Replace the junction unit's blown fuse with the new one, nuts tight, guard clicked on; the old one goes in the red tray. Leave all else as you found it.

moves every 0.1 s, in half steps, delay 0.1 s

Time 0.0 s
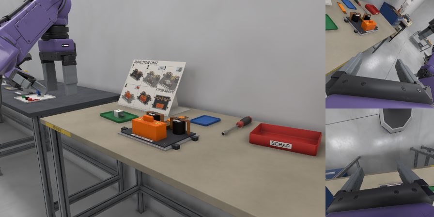C515 R432531415500600500426500567094e417520345 L373544506582543461479460411094e247541518

hold
R500496500 L500496500
R500484500e500484500 L500484500e500484500
R500468500e500468500 L500468500e500468500
R500450500e498450500 L500450500e500452500
R498438498e494440502 L498438500e502446500
R500436500e494438502 L500436500e502444500
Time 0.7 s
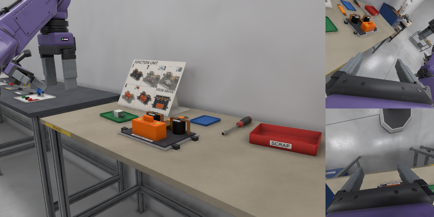C515 R432525415500600500426500567094e417512345 L373538506582543461479460411094e248534518

R500440500e496442502 L500440500e500444500
R500448500e500448500 L500448500e500446500
R500450500e500450500 L500450500e500448500
R500450500e500450500 L500450500e500450500
R500450500e502452500 L500452498e500450500
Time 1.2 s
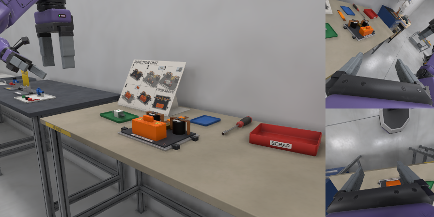C515 R432512415500600500426500567094e416500345 L373525507582543461479460411094e248522518

R500452500e502452500 L500450500e500450500
R500458500e504456498 L500456500e498452500
R500470500e508466496 L500468500e498460500
hold
hold
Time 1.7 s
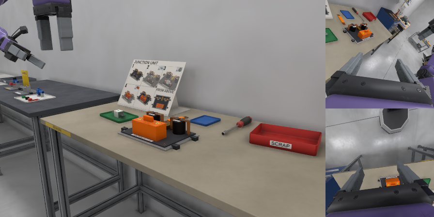C515 R432503415500600500426500567094e417492345 L373516506582543461479460411094e247513518

R500500500
R500498500
hold
hold
B502500498
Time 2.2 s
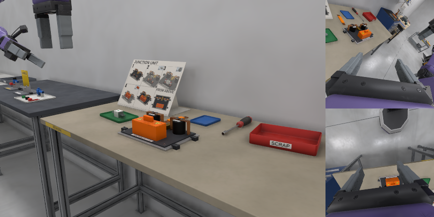C515 R432503415500600500426500567094e417492344 L373516506582543461479460411094e247513518

B511500488
B526499472
B542498455
R514506507 L514506507 B554497444
B561497438
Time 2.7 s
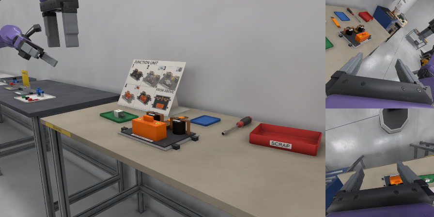C515 R442503412500600500434500575094e421492343 L394516509577543453469460414094e271513534

B563496434
L500498496 B561496436
B554497443
B543498458
B528499472
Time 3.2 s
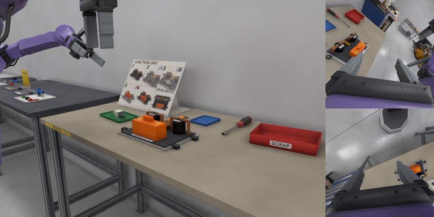C515 R466503403500600500451500587094e428492341 L440517508565543437452459422094e320513558

L490496499 B512500488
R488494497 L486494499
hold
hold
hold
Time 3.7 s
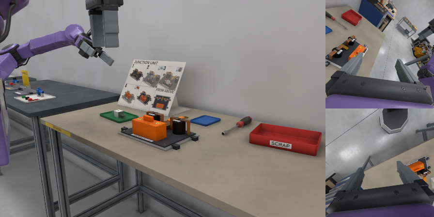C515 R465502402500600500452500588094e429492341 L439516508565543437451460423094e325513560

hold
hold
hold
hold
hold
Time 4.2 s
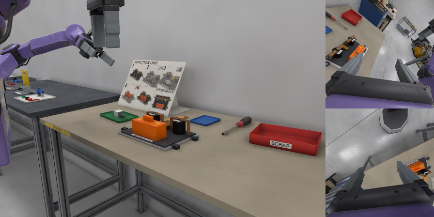C515 R465503402500600500452500588094e429492341 L440516508565543437451460423094e325513560

hold
L506508498502502500486
L512518497506504498500
L526538495512506497500
L540556494516508495500
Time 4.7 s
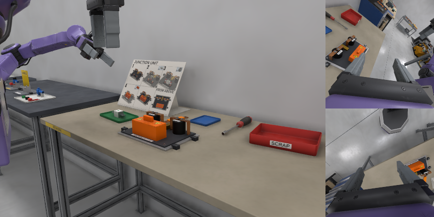C515 R465503402500600500452500588094e429492341 L442519508564544437449462423080e327512560

L552574493520512493500
L561584491524514493500
L565588491526514491500
L565590491526514491500
L565590491527516489500
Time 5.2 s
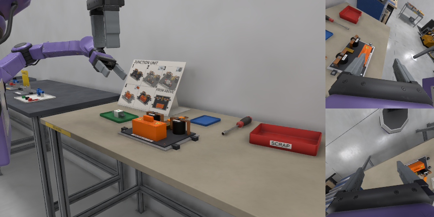C515 R466503402500600500452500588094e429492341 L455536506560552439440479423080e341512560

L565590491527516489500
L561582491525514489500
L552572493521510489500
L538552496516508491500
L526536497510506495500
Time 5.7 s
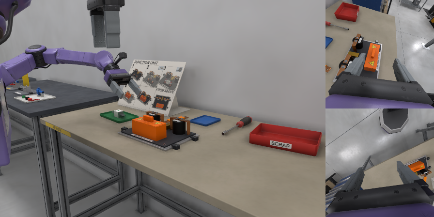C515 R466503402500600500452500588094e429492341 L467554504558558442431497428080e355515557

hold
L506508500502500498500
hold
L500500500
hold
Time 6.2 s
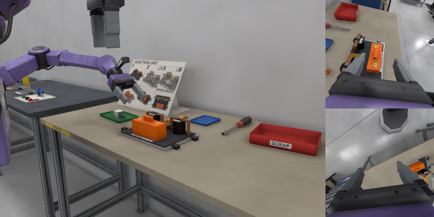C515 R466503402500600500452500588094e429492341 L469556504558558443430500429080e357516557

hold
hold
L508504494500500502460
L519512489500500500460
L535526478500500500461
L550536468
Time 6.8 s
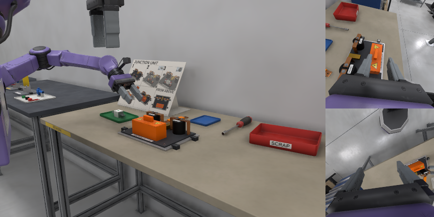C515 R465503402500600500452500588094e429492341 L472558502558558443430500429036e360516556

L558544463
L558544465500498500500e562510469
L543542474e547508474
L527536483e531510484
L510532493e516516495
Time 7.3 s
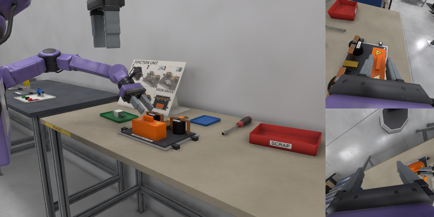C515 R466503402500600500452500588094e429492341 L483567495558559443430499428036e372519550

L504528498e510516499
L500522500e504510500
L500516500e502506500
Le502504500
hold
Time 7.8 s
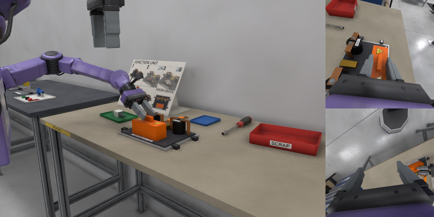C515 R466503402500600500452500588094e429492341 L483572495558558443430500428036e373522550

hold
hold
L500500502500500500464
hold
hold
hold
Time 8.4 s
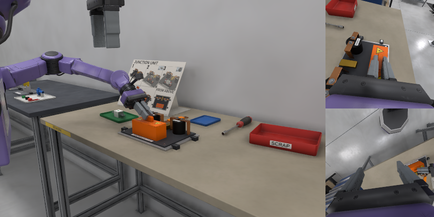C515 R465503402500600500452500588094e429492341 L483572495558558443430500428013e373522550

hold
L500498500
L500494500
L500488500
L500474500
L500456500
L498442500
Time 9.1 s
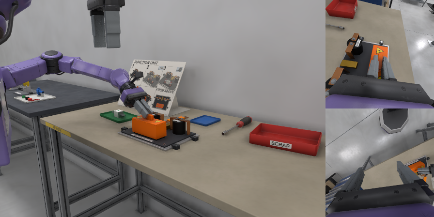C515 R466503402500600500452500588094e429492341 L483568495558559443430500428013e372520550

L498424498
L492420494
L481432481
L466462466
L448496451
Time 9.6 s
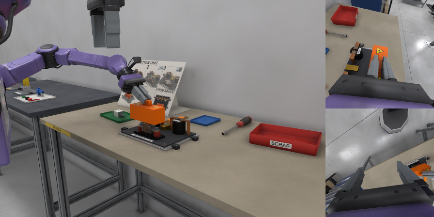C515 R466503402500600500452500588094e429492341 L480554492558559444431500428013e369513550

L437524441
L429542434
L431550434e482470495
L439558443
L452564456
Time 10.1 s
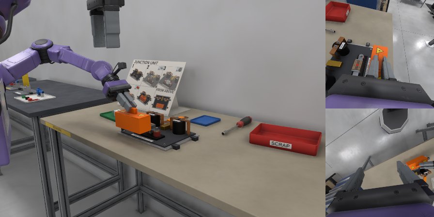C515 R465503402500600500452500588094e429492341 L466562479559558444431500428013e364507550

L469566470
L483558485
L492548496
L498532500
L500518500
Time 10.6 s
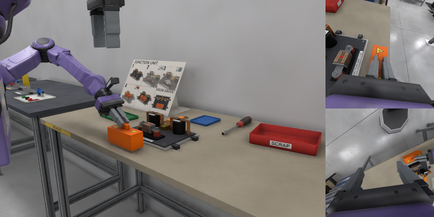C515 R466503402500600500452500588094e429492341 L462574475558558443430500428013e367508549

L500508500
hold
hold
R503508512500506500460 L500500500500500500526
R507520526500516500460
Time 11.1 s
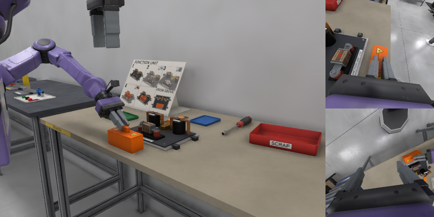C515 R466503403500600500454500589064e429492341 L462575475558558443430500428031e367508549

R515542551500530500460 L500494500
R522560573500544500468 L500484500
R531578594500558500500 L500466504
R535588608500568500500e555510557 L499454510
R536594616502572500500e553508567 L497444528500496500500
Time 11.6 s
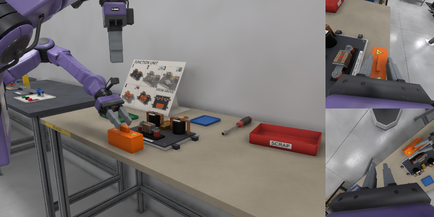C515 R471516418500600499485501599022e438494349 L462571476558558443430500428039e365507549

R536596620502572498500e548504575 L496444548500494500500
R536598620502572498500e540500582 L494448574500492500500
R536598620502572498500e536498590 L491454594500490500500
R536598620502574498500e533502598 L491462608500488500500
R536596620502574498500e529506604 L490464614500488500500
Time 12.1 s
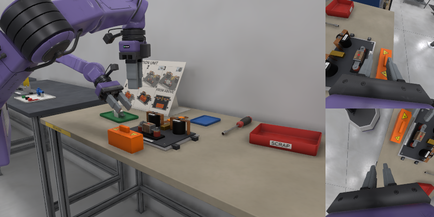C515 R479537444499600499539501592022e447494368 L461560492562558447435500424039e353507555

R536596618502574498500e524510611 L492466614500488500500
R538596618502574498500e518518617 L490464614500488500500
R538598618502574498500e514526623 L490464614500486500500
R536596618502572498500 L490464614500486500500
R532590610502566498500e492532628 L492464616500486500500
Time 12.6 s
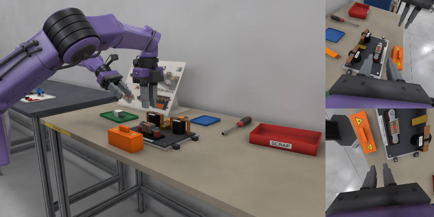C515 R487558470499600499582502557022e452498395 L459552517567558454443500418039e340512560

R531580598502560496500e478530623 L490466612500488500500
R524558573502546496500e477526597 L491468604500488500500
R517536551502532496500e481522567 L491472592500490500500
R511518527e488512535 L495478568500492500500
R505506510502508498500 L498484544
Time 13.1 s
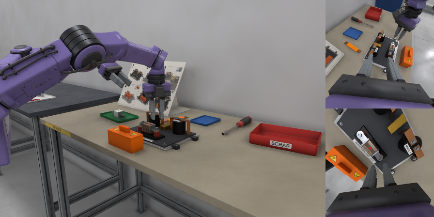C515 R492571485500600499596501528022e448504415 L457546539571558459450500413039e334514561

L499490522
L499496510500498500500
hold
hold
hold
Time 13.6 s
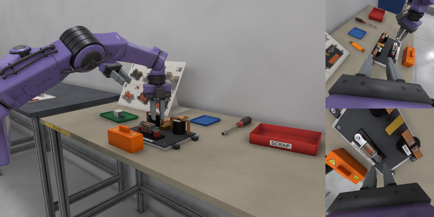C515 R492571485500600500596500527022e448504415 L457544542571558460451499413039e334514561

R500508502500500500495
R498520506
R495536510500498500500
R495544512
R495542510
R498536506
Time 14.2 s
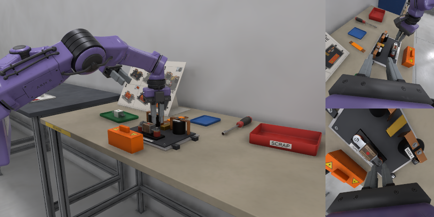C515 R491577487500600500596500528017e448507417 L457544542571558460451499413039e334514561

R498526502
R498516502
R498508500
hold
hold
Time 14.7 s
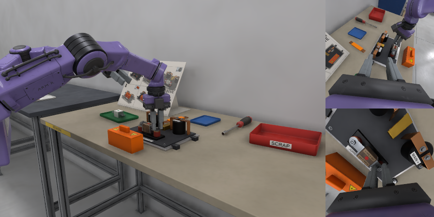C515 R491582488500600500596500528017e448508418 L457544542571558460451499413039e334514561

R500498500
hold
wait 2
R500500500500500500483
hold
hold
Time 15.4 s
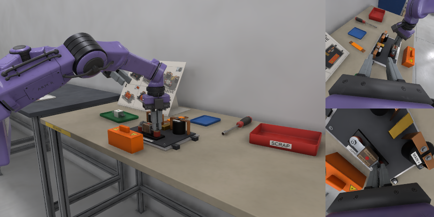C515 R490582488500600500596500528009e448508418 L457544542571558460451499413039e334514561

hold
R502500500500474500500
R502500500500428500500e515516489
R502500500500384500500
R502500500500362500500
R502500500502356500500e519522483
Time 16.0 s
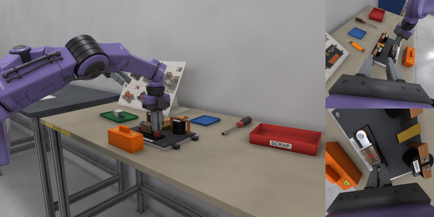C515 R490582488500600500575500567009e451511416 L457544542571558460451499413039e334514561

R502500500502356500500
R502500500500356500500e519530485
R502500500500356500500
R502500500500356500500
R502500500500356500500e514528491
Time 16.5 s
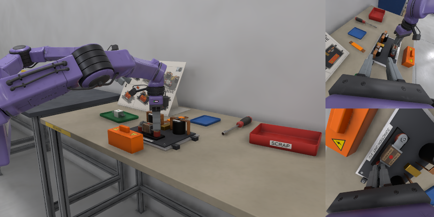C515 R490582488500600500475500597009e454516413 L457544542571558460451499413039e334514561

R502500500500356500500
R502500500500356500500
R502500500500358500500e510530495
R502500500500358500500
R502500500500358500500
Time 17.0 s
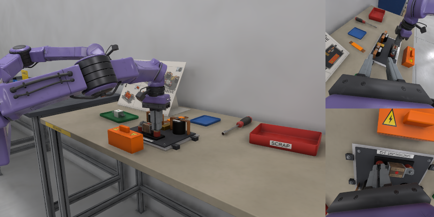C515 R490582488500600500401500512009e457522411 L457545542571558460451499413039e334514561

R502500500500356500500e506528494
R502500500500356500500
R502500500500356500500e506532496
R502500500500356500500
R502500500502356500500
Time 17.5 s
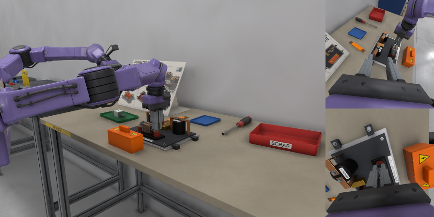C515 R491582488500600499435499424009e458528411 L457544542571558460451499413039e334514561

R502500500502358500500e504526496
R502500500500358500500
R502500500500356500500e502532504
R502500500500356500500
R502500500500382500500
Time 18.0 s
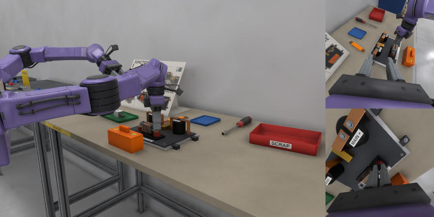C515 R491582488500600500537500407009e458534411 L457544542571558460451499413039e334514561

R502500500502430500500
hold
R502500500500494500500
hold
hold
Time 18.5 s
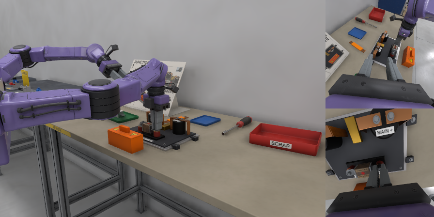C515 R491581488500600500572500431009e458535411 L457544542571558460451499413039e334514561

hold
R502500500500502498510
R502500500500502498508
hold
hold
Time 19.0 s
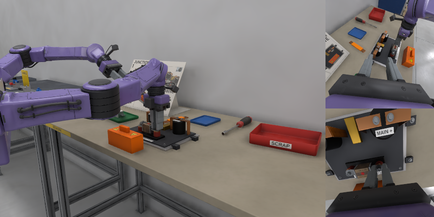C515 R491582488500600500572500431017e458535411 L457545542571558460451499413039e334514561

R498500500500526500500e500502500
R498500500500572500500
R498500500500616500500
R500500498500638500500e500476498
R500500498500644500500
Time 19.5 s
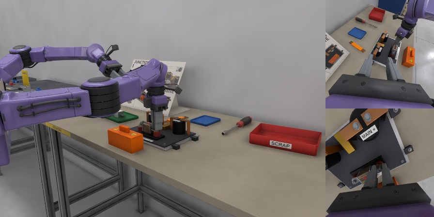C515 R491582488500600500524499403017e458532410 L457544542571558460451499413039e334514561

R500500500500644500500e496480496
R500498500500644500500
R500498500500642500500e496478500
R500498500500642500500
R500500500500644500500
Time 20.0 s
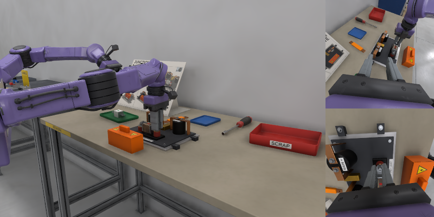C515 R491582488500600500419500442017e458527411 L457544542571558460451499413039e334514561

R500500500500644500500e494474502
R500498500500644500500
R498500500500642500500
R500498500500644500500e492474504
R500500500500644500500
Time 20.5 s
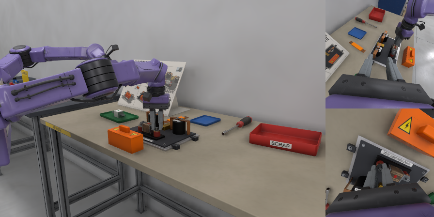C515 R491582488500600500407500536017e456520411 L457544542571558460451499413039e334514561

R500500500500644500500
R500500498500642500500e490474507
R500498500500642500500
R500498500500642500500
R500498500500644500500e486476509
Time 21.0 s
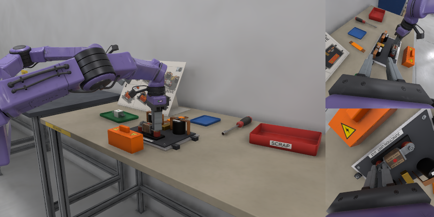C515 R491582488500600500489500599017e453515414 L457544542571558460451499413039e334514561

R500500500500644500500
R498500500500644500500
R500498500500644500500e483476513
R500498500500642500500
R500500500500616500500
